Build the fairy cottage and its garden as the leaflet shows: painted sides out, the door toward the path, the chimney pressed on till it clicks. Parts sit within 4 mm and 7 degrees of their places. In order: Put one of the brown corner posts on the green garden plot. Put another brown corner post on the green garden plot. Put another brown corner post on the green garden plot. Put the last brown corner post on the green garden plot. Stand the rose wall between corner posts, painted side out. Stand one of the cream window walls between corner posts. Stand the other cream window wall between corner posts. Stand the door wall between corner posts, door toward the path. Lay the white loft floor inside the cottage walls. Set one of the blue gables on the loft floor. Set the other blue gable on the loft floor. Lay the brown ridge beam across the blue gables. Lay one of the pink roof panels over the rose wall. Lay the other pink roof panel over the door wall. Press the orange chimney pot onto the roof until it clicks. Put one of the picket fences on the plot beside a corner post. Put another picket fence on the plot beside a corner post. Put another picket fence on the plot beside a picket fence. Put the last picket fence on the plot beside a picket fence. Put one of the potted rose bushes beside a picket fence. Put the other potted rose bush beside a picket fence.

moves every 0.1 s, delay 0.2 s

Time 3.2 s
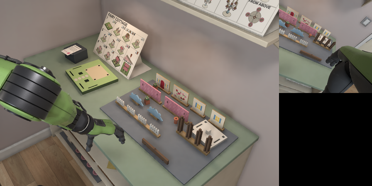C540 R469688408500600500588500547096t515488623i521606624m504606625r487607622e448582350

hold
Rm500498500
Ri498500500m500481499r500489501
Ri496500500m500456485r500458494
Ri495500500m502446462r502437467
Rm502461457r503452448
Ri498500500m502485471r502481459
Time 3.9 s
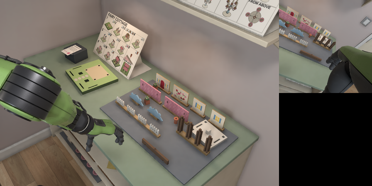C540 R469688408500600500588500547091t515488623i519605624m504581622r487588622e448582350

Rr501498479
Rm500499494r500500492
Rt500501500i500499500m500500496
R503502497500501500500t500509501i500491501m500500497
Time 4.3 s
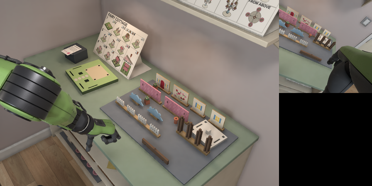C540 R469688408500600500588500547072t515488623i515605624m506544579r490540570e448582350

R509505493500502500500t500514501i500488501
R517509486501504500500t500515501i500485501
R524513478501506500500t500513500i500486500
R529516469502508501500t500513500i500487500
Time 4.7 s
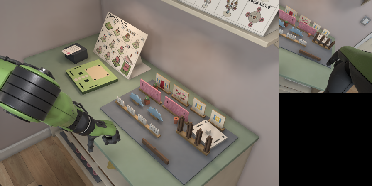C540 R471689407500600500589500546058t515497624i515596625m506544575r490540566e448583350

R531517462502509501500t500508500
R530517457501509501500t500512499i500490499m500500499r500500499
R527516454501509500500t500502500i500496500m500500499r500501500
R524514453501509500500t500502500i500498500m500499500r500500501
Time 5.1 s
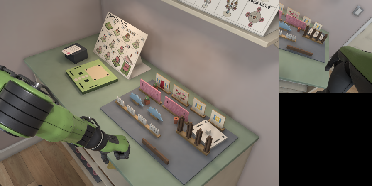C540 R482695395499600503593500536034t515512624i515580625m506544574r490540566e444588344

R521513451501509501500t500508499i500491499m500500499r500500499
R516513449500509501500t501523495i502477495m500500497r500500497
R513512447500509501500t500505500i500496500m500501500r500500499
R509511446500509501500t500491502i499511502m500500502r500500501
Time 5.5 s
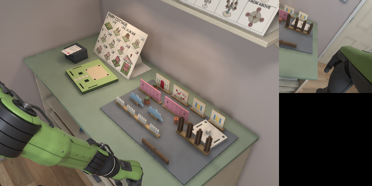C540 R493701375498600505597501524024t515519624i515573625m506543574r490540566e438594338

R505509446500509501500r500500502
R501508446500509501500
R498507445500508501500
R495506445500508501500
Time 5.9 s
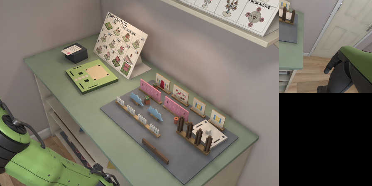C540 R497706352497600506599502511023t515520625i515573625m506543574r490540566e433599333

R491505446499508501500
R488504447499508501500
R485503447499508501500
R482502448500508501500
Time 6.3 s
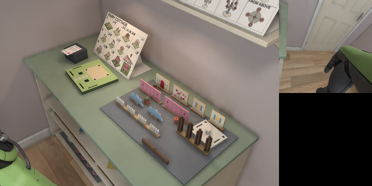C540 R495709329496600507600504499027t515518625i515575625m506543574r490540566e427604329

R479501449500508501500
R476500451499508502500
R474498453499507502500
R475498459499507501500
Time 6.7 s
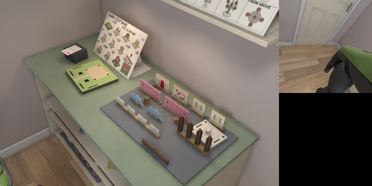C540 R488710306495600507599506487027t515518625i515575625m506543574r490540566e420609326

R478498466499506501500
R482497475499504501500
R487498482500503501500
R492499490
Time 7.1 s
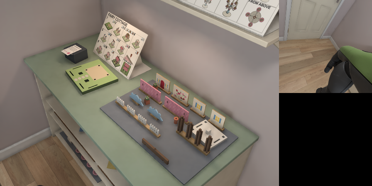C540 R477709288494600507597507478027t515518625i515575625m506543574r490540566e414612323

hold
R499499500
hold
hold
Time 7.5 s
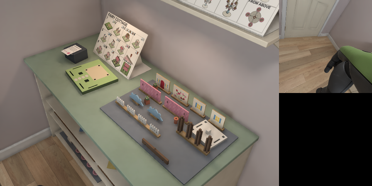C540 R473709283493599507596508475027t515518625i515575625m506543574r490540566e412613323

hold
B500500501
B501500506
B503500514
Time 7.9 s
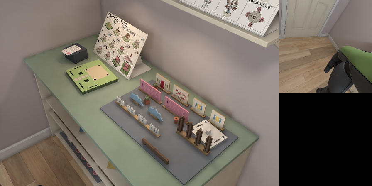C540 R473709283493600507596508475027t515518625i515575625m506543574r490540566e412613323

B505500525
R502500502 B506500535
B508500544
R502499502 B510500552
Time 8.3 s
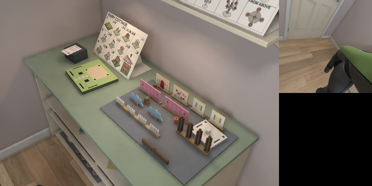C540 R481709290493600507598508480027t515518625i515575625m506543574r490540566e417613326

B512501560
B513501566
R501500502 B514501571
B514501575
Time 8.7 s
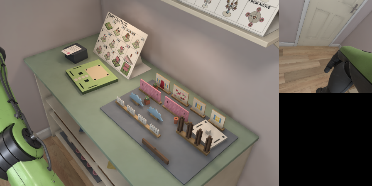C540 R506709317492600506600508496027t515518625i515575625m506543574r490540566e436613340

B515501580
B516501582
B516501583
B515501583
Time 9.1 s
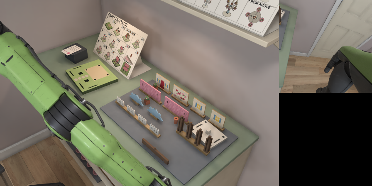C540 R533709359491600504598508518027t515518625i515575625m506543574r490540566e458613365

R499499501 B515501582
B515501579
B515501575
B514501570
